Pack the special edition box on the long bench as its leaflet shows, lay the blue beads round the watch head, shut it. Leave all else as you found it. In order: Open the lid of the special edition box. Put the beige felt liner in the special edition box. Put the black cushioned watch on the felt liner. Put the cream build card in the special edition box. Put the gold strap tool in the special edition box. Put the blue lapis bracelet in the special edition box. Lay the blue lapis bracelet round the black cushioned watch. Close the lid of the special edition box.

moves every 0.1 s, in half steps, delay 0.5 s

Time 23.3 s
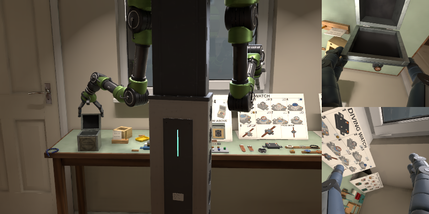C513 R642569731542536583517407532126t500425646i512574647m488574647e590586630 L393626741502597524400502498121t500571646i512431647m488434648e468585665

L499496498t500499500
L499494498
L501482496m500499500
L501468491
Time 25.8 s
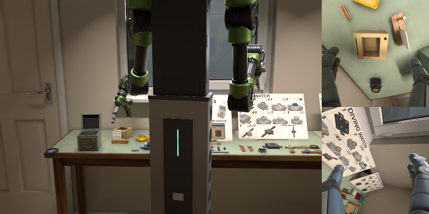C513 R642569732542536583517407532126t500425646i512574647m488574647e590586630 L436639766498600504447503415126t500580643i512422644m488421644e469576694

L501516497t500493503i500508503m500510503
L502534499497498499500t500489503i500511503m500513503
L502550499i500510502m500511502
L501554502497496499500t500493500m500506500
L500556500497496499500t500498500i500499500m500500499
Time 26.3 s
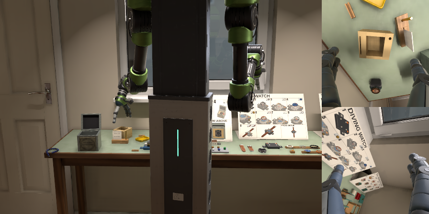C513 R642569731542536583517407532126t500425646i512574647m488574647e590586630 L436639768499600504450503413126t500580643i512422644m488421644e468573699

L499556503t500495502i500503501m500503501
L500548500497498499500t500498500i500502500m500501500
L502536499t500495501i500503501m500504501
L501520497t500491501i500506501m500507501
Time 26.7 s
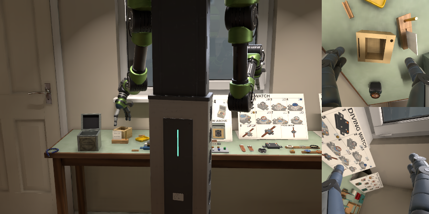C513 R642569731542536583517407532126t500425646i512574647m488574647e590586630 L436645769500600502451502413119t500570646i512433647m488433647e467572700

Lt500486502i500509502m500511502
Lt500504499i500499499m500497499
L501498497t500503498i500498498m500500499
Lt500496498i500506498m500507499
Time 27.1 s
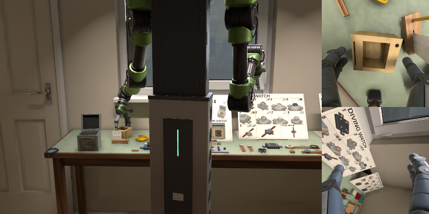C513 R642569731542536583517407532126t500425646i512574647m488574647e590586630 L436654769500600501453501412113t500565646i512435647m488436647e466568705

Li500509499
Lt500496500i500509500m500503500
Lt500502500m500498500
Lt500496500i500502500m500502500
